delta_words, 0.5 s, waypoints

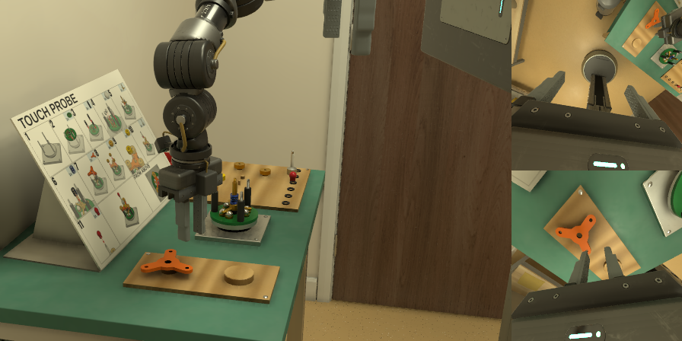R -95 516 1109, 1 100 0, 60 -1 80, 29. L 114 140 875, 0 100 0, -18 0 98, 110. Camera 592, 1 34 94, 100 -3 0

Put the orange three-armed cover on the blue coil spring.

R left 10 down 10 near 27 ccw 7 L right 0 tipaway 0
